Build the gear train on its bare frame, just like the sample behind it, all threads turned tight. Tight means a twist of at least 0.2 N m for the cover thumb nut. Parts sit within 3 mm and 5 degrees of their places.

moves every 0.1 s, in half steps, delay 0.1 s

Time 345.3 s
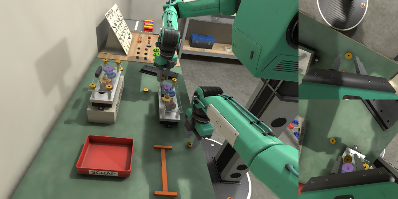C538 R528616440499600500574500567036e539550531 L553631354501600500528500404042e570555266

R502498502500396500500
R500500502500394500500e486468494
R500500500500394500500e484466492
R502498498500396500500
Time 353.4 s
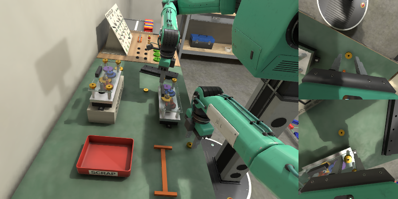C538 R528616440500600500516500599036e537545530 L553631354501600500528500404042e570555266

R502498500500394500500
R502498500500394500500
R502498502500396500500
R502498502500406500500
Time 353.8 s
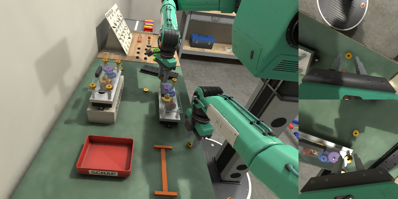C538 R528616439500600500442499582036e535539529 L553631354501600500528500404042e570555266

R502498502500426500500
R502498500500452500500
hold
hold
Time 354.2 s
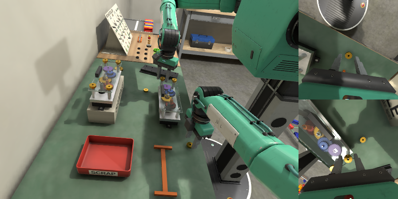C538 R528616439499600500412499548036e533535528 L553631354501600500528500404042e570555266

R502498502500500500500
hold
hold
R502500502500500500485
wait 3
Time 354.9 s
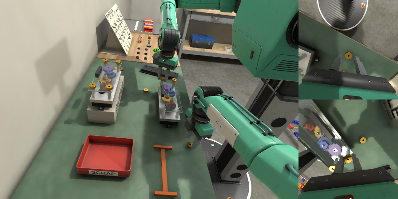C538 R528616439500600500411500546025e533535528 L553631354501600500528500404042e570555266

R500498500500510500500
R500498502500524500494
R500498502498548500500
R500498502498578500500e506514504
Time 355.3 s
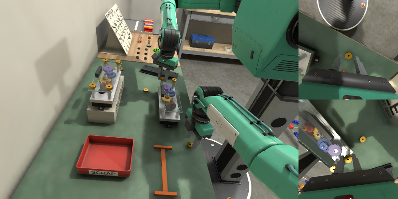C538 R528616439500600500415500553025e534536529 L553631354501600500528500404042e570555266

R500498502500600502500
R502498502500606502500
R502498502500606500500
R500498502500604500500
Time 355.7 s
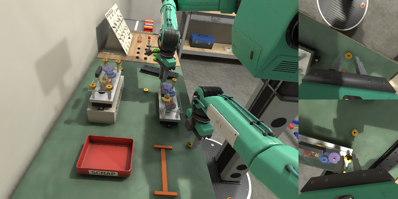C538 R528616439500600500465500594025e535540530 L553631354501600500528500404042e570555266

R500498502500604500500
R500498502500606502500
R500498502500606502500e508522502
R500498502500604500500
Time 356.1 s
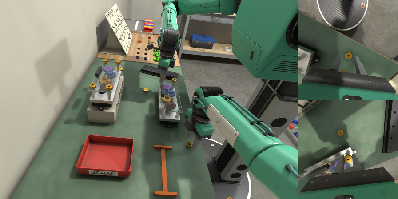C538 R528616440500600500540500591025e538546531 L553631354501600500528500404042e570555266

R500498500500606500500
R500498502500606502500
R500498502500606502500
R500498502500604500500
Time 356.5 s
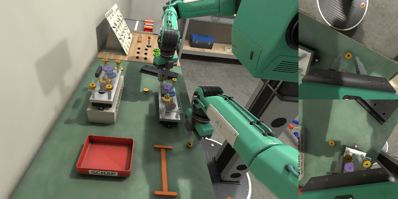C538 R528616440500600500593500537025e540552531 L553631354501600500528500404042e570555266

R500498502500606500500
R500498502500606500500e514524500
R500498502500606502500e512522500
R500498502500604502500
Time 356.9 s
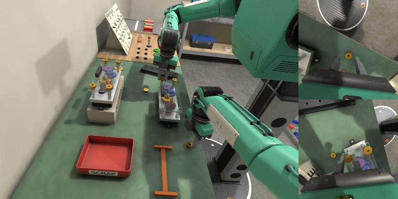C538 R528616440500600500592500462025e543558531 L553631354501600500528500404042e570555266

R502498502500604500500
R502498502500606500500
R502498502500606502500
R502498502500606502500
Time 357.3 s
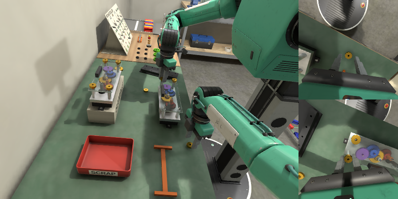C538 R528616440500600501539500408025e546565530 L553631354501600500528500404042e570555266

R500498502500604500500e516528494
R500498500500604500500e516528492
R500498500500604502500e518532491
R500498500500606502500e518536489
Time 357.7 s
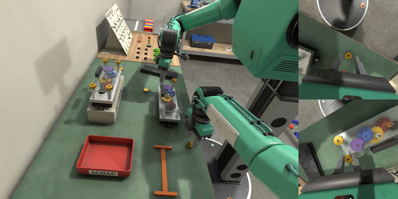C538 R528616440501600501464501407025e550572529 L553631354501600500528500404042e570555266

R500498500500606502500
R500498500498606502500
R500498500498594502500
R500498500500574502500
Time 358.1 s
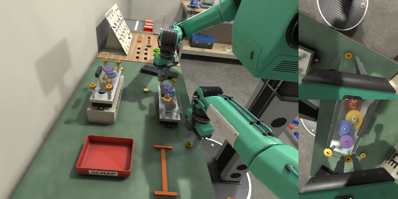C538 R528616439500600500409500459025e555580526 L553631354501600500528500404042e570555266

R500498500500548502514e508514492
R500498500500522500511
R502498500
hold
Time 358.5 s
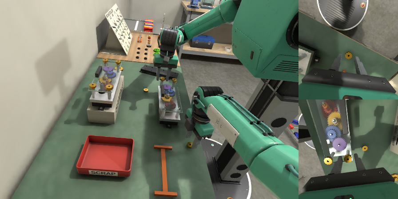C538 R528616439500600501400500496036e557584524 L553631354501600500528500404042e570555266

R504498500500490502500
R502498502500476502500
R502498502498450500500
R502498502500420500500
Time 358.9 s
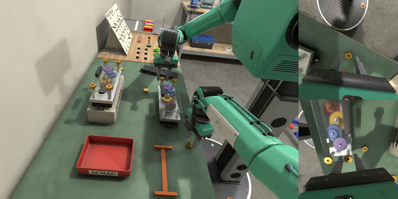C538 R528616439499600501401500488036e557583525 L553631354501600500528500404042e570555266

R502498502500398500500e474460517
R502498502500392500500e472456517
R502500502500390498500e476458513
R502500500500390498500e478462509
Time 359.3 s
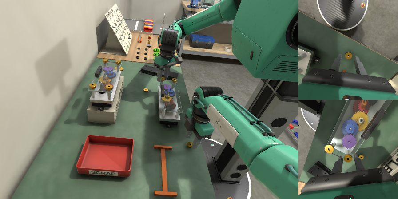C538 R528616440499600500430500429036e552576528 L553631354501600500528500404042e570555266

R502498500500392500500e480464509
R502498502500392500500e480464509
R502498502500392500500e480464507
R502498500500392500500
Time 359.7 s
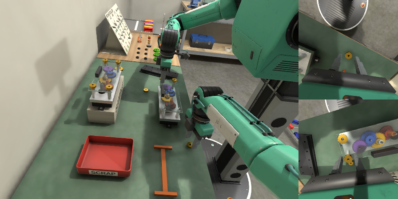C538 R528616440500600500503500400036e548568530 L553631354501600500528500404042e570555266

R502498500500392500500
R502498502500392500500
R502498502502392500500
R502498502502390500500
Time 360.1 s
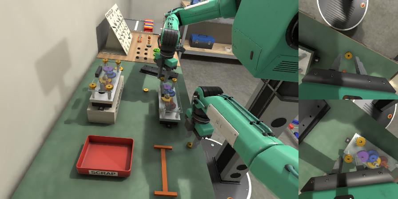C538 R528616440499600500573500432036e545561531 L553631354501600500528500404042e570555266

R502498500500402500500e484466500
R502498500500426500500
R502498500500452500500
hold
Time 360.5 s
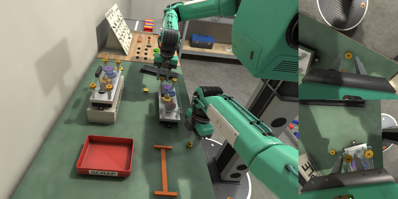C538 R528616440499600500600501495036e541555531 L553631354501600500528500404042e570555266

R502498502500496500500
hold
hold
R500498500500500500464
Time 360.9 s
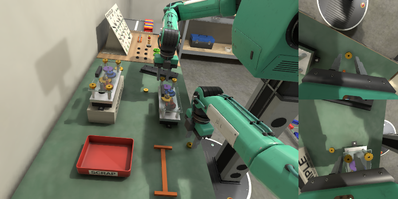C538 R528616440499600500600501504036e541554531 L553631354501600500528500404042e570555266

hold
hold
hold
R502498500500508500500
R502498500500524500500
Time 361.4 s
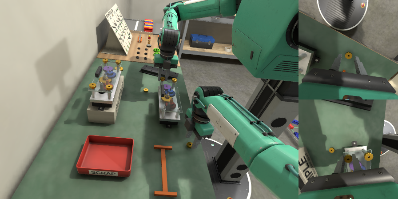C538 R528616440500600501600500505025e541554531 L553631354501600500528500404042e570555266

R502498500500548500500
R502498500500572500500
R502498500498588500500
R500498500498594500500
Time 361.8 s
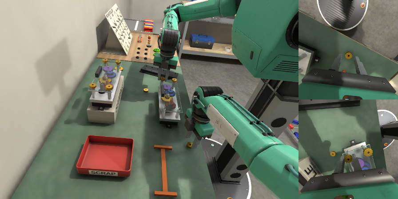C538 R528616440500600501596500472025e542557531 L553631354501600500528500404042e570555266

R500498500500596500500
R500498500500596500500e512522498
R500498500500596502500e512522498
R500496500500596502500e514526498
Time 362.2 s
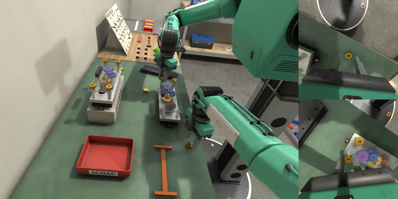C538 R528616440500600501555500417025e545563530 L553631354501600500528500404042e570555266

R500496500500596502500e514530496
R500496500500594502500e514530494
R500496500500594502500e516530494
R500496502500596502500e516530494
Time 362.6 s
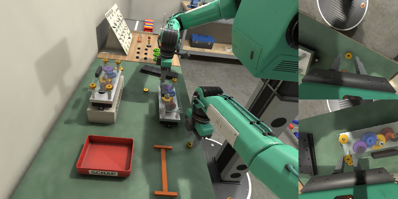C538 R528616440500600501488501401025e549569529 L553631354501600500528500404042e570555266

R500496502500586502500
R500496502500570502500
R500496502500548502500
hold
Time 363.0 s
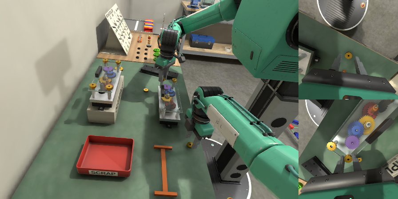C538 R528616439500600501433501426025e552575528 L553631354501600500528500404042e570555266

R500496502500506500500
hold
hold
hold
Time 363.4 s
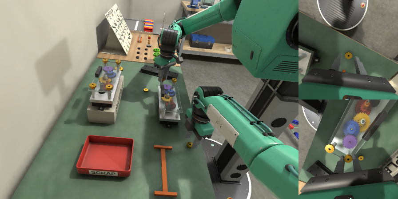C538 R528616439500600500426500433025e553577528 L553631354501600500528500404042e570555266

R500496502500532502500
R500498502500568502500
R500498502500586500500e518528487
R502498500500588500500e518526487
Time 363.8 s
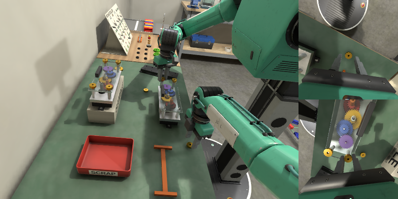C538 R528616440500600500409500459025e554579527 L553631354501600500528500404042e570555266

R502498500500572502500e516524488
R500498500500548502500e510518492
R500498500500524500500
hold
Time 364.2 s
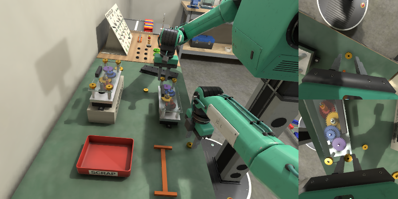C538 R528616440500600500400500503025e558584525 L553631354501600500528500404042e570555266

hold
hold
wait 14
R500498500498500502514
R500498500498500502511
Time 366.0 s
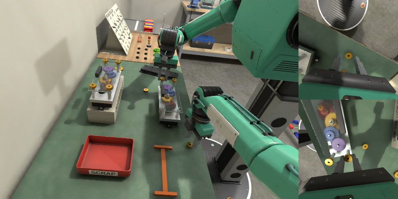C538 R528616440500600501400500505025e558584524 L553631354501600500528500404042e570555266

R500500500500500500500
hold
hold
hold
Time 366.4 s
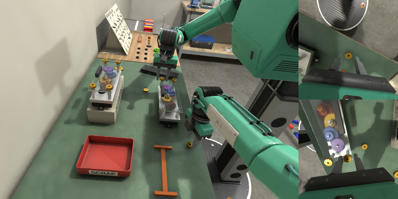C538 R528616440500600500400500505036e558584524 L553631354501600500528500404042e570555266

hold
R504490500500494500500
R504480498500486500500
R502470498500478500500
R502464502500474500505
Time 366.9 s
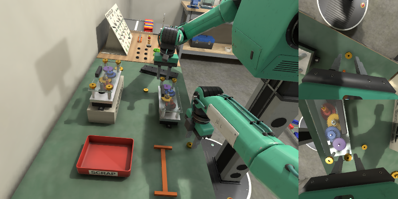C538 R528614439500600500400500498036e557584524 L553631354501600500528500404042e570555266

R500462512500468502500e478464517
R501466522500464500503e477442537
R501476538500462500500e493442548
R502488552500462500504e514458554
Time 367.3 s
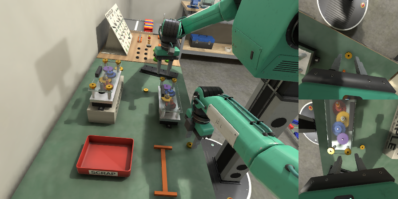C538 R528606442499600500403500474042e552576528 L553631354501600500528500404042e570555266

R502496558500462500500
R500494558500460500504
R500494556500462498500
R500496554500462498504
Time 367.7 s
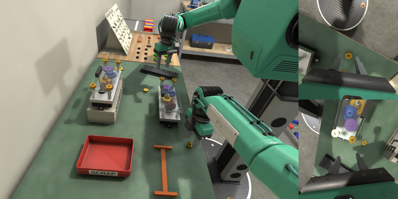C538 R527605454499600500415500447050e557568539 L553631355501600500528500404042e570555266

R500498556500462500500
R502498556500462500504
R504498556500462500500
R504496554500462500504
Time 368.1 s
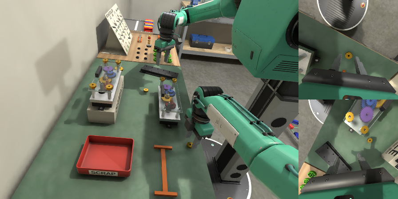C538 R527605466500600500433500426058e564561549 L553631355501600500528500404042e570555266

R502492556500462500500
R502492558500462500504
R502494558500462500500
R502496556502462500504
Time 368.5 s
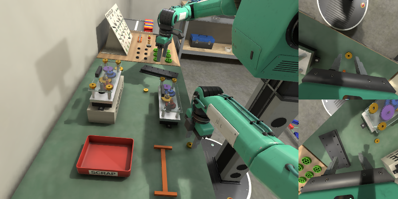C538 R527604478500600500457500410066e573554558 L553631355501600500528500404042e570555266

R502496556502462500500
R504496556500462500504
R502496556500462500500
R500496554500462500503
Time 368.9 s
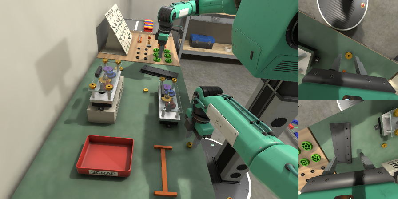C538 R527603490500600500483500401074e582547564 L553631355501600500528500404042e570555266

R497494550500464500500
R497494546500468500500
R501494538502474500500
R503494528500480500503
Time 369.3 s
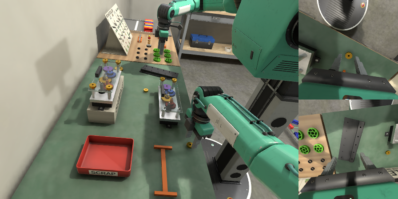C538 R526603501500600500509500400077e589541568 L553631355501600500528500404042e570555266

R503496520500486502500
R502498514500490502500
R502498508500494500500
hold
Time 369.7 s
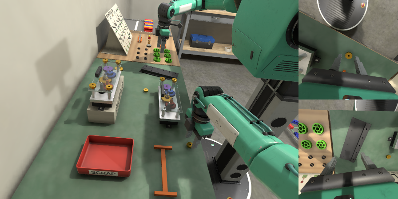C538 R527602505500600500519500402080e593538570 L553631355501600500528500404042e570555266

hold
R502498498
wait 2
R502498498
hold
R502498498
hold
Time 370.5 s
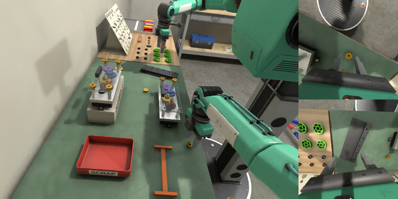C538 R526602505500600500519500402080e593538570 L553631355501600500528500404042e570555266

hold
Re496494500
Re492484500
Re492476502
Re490476500
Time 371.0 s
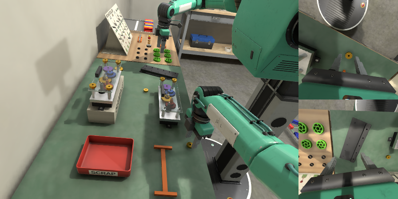C538 R526602505500600500519500402080e592536570 L553631355501600500528500404042e570555266

Re490476500
Re490476500
Re486476500
Re488476498
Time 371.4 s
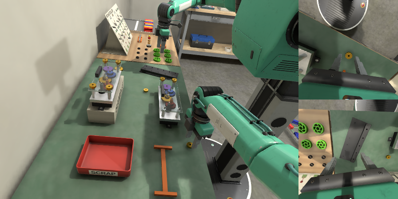C538 R526602505500600500519500402080e591531570 L553631355501600500528500404042e570555266

Re488472498
Re488472498
Re486476498
Re488476498
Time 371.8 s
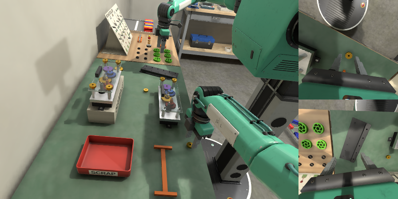C538 R526602505500600500519500402080e589525570 L553631355501600500528500404042e570555266

Re486472496
Re486472496 Le498496502
Re486472496 Le496498502
Re488472494
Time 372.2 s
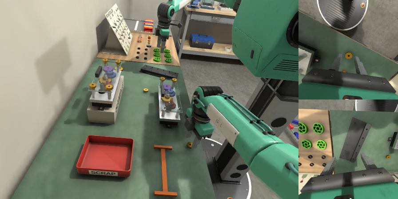C538 R526602505500600500519500402080e587520570 L553631355501600500528500404042e570555266

Re486466494
Re484466492
Re482464491
Re484466490
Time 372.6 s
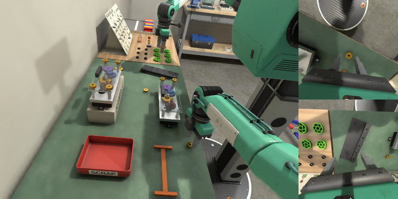C538 R526602505500600500519500402080e585513569 L553631355501600500528500404042e569554266

hold
hold
hold
hold
L502504498500500502497
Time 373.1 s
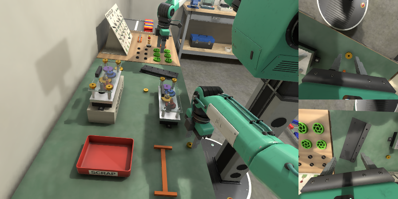C538 R526602505500600500519500402080e584509568 L553631355501600500528500404042e569555266

L502508496500500502494
L502514496
L502518496
L504518498
